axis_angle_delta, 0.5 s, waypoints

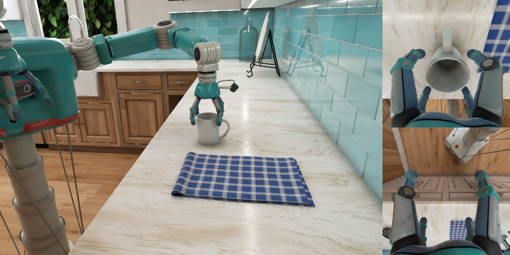R 418 1 233, 0 0 -100, 0 100 0, 126, tips 0 -73 123, 72 0 123, 0 72 123, -72 0 123. L 436 538 88, -1 0 -100, 100 -1 -1, 101, tips 0 57 123, 58 0 124, 0 -57 123, -57 0 123. Camera 1141 -23 401, -77 53 -36, 58 81 -3

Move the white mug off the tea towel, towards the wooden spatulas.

right position: 0.0 0.0 0.0
left position: 0.0 -0.1 -2.2; rotation: 0.41 -0.90 0.11 0.1; gripper: 10.4; thumb: 0.0 0.1 0.0; index: 0.1 0.0 0.0; middle: 0.0 -0.2 0.0; ring: -0.2 0.0 0.0
